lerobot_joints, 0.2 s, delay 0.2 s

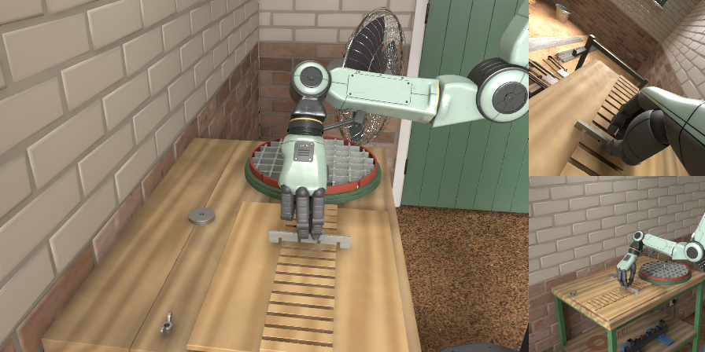R joints 13 15 82 37 -93 -81, 575 10 42, 0 0 -100, 32 95 0, 8, tips 19 42 149, 31 70 150, 9 70 150, -13 48 79. Torso joints 793. Base. Camera 776 733 514, -14 -88 -44, -99 16 -1
{"j1.pos": 13.3, "j2.pos": 15.4, "j3.pos": 82.1, "j4.pos": 36.8, "j5.pos": -92.8, "j6.pos": -81.1, "grip.pos": 7, "thumb_x.pos": 19.5, "thumb_y.pos": 42.3, "thumb_z.pos": 148.6, "index_x.pos": 30.6, "index_y.pos": 69.6, "index_z.pos": 149.9, "middle_x.pos": 8.6, "middle_y.pos": 70.0, "middle_z.pos": 150.0, "ring_x.pos": -13.4, "ring_y.pos": 48.4, "ring_z.pos": 79.3, "t1.pos": 792.9, "forward.pos": 0.0, "left.pos": 0.0, "turn_left.pos": 0.0}

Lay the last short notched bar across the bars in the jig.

{"j1.pos": 13.4, "j2.pos": 15.2, "j3.pos": 80.8, "j4.pos": 36.8, "j5.pos": -92.0, "j6.pos": -82.4, "grip.pos": 7, "thumb_x.pos": 19.8, "thumb_y.pos": 43.0, "thumb_z.pos": 148.8, "index_x.pos": 30.6, "index_y.pos": 69.7, "index_z.pos": 149.8, "middle_x.pos": 8.6, "middle_y.pos": 70.0, "middle_z.pos": 150.0, "ring_x.pos": -13.4, "ring_y.pos": 48.4, "ring_z.pos": 78.7, "t1.pos": 792.9, "forward.pos": 0.0, "left.pos": 0.0, "turn_left.pos": 0.0}
